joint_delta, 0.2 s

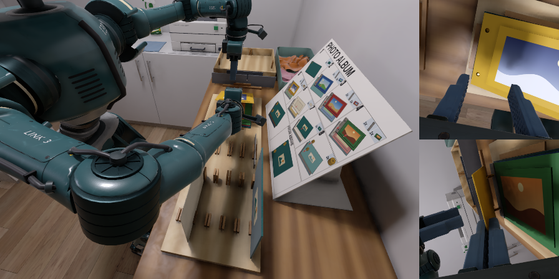R joints 88 17 -108 91 -13 15 6, 442 163 952, -1 94 -35, 1 -35 -94, 2. L joints 93 63 -83 110 -86 98 -133, 423 294 984, 0 0 -100, 1 -100 0, 50. Torso joints 361. Base. Camera 476 -388 1316, -15 69 -71, 98 20 -2

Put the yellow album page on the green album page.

R502496491500500492505498 B500500500
